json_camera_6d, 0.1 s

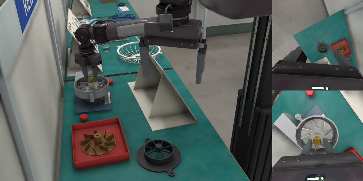R -202 -55 1331, 5 86 51, 89 20 -41, 38. L 79 -37 667, 4 86 50, -94 -14 32, 110. Base. Camera 1514, -4 -86 -50
{"right": {"position": [-0.202, -0.055, 1.331], "rotation": [0.453, -0.470, 0.757, 0.890, 0.196, -0.411], "gripper": 0.038}, "left": {"position": [0.079, -0.037, 0.667], "rotation": [-0.344, 0.484, -0.805, -0.938, -0.141, 0.316], "gripper": 0.110}, "base": [0.000, 0.000, 0.000]}

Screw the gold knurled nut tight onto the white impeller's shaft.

{"right": {"position": [-0.202, -0.055, 1.330], "rotation": [0.025, -0.502, 0.865, 0.999, -0.024, -0.043], "gripper": 0.038}, "left": {"position": [0.079, -0.037, 0.667], "rotation": [-0.344, 0.484, -0.805, -0.938, -0.142, 0.315], "gripper": 0.110}, "base": [0.000, 0.000, 0.000]}
